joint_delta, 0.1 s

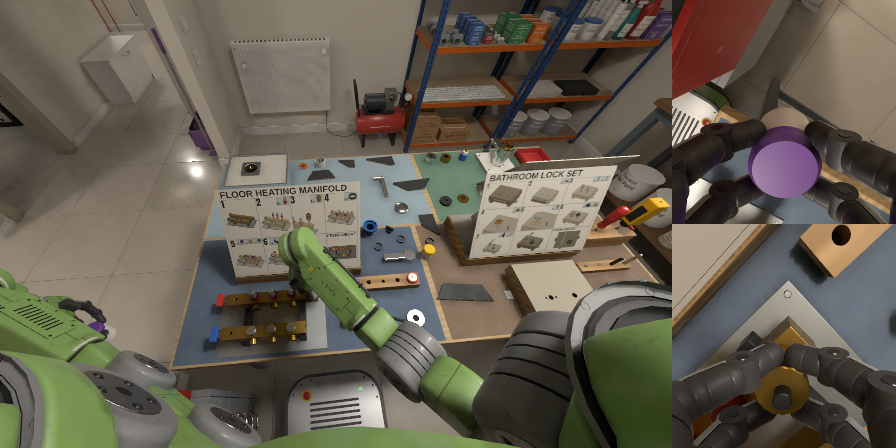R joints -38 -21 69 50 138 122 -51, 394 47 107, 0 0 -100, -68 -73 1, 0, tips 20 -7 144, 18 8 144, -18 11 145, -18 -12 145. L joints 59 -17 83 43 126 140 -81, 300 557 208, 0 0 -100, 86 51 0, 21, tips 18 19 145, 18 -18 145, -18 -17 145, -18 18 145. Torso joints 848. Base. Head -6 54. Camera 105 -6 844, 58 -6 -81, -10 -99 0

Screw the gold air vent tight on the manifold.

R499507487512493508589500t498507496i500484492m500482491r500519491 L500501499499500500500485t498482492i509525488m509523489r509475488
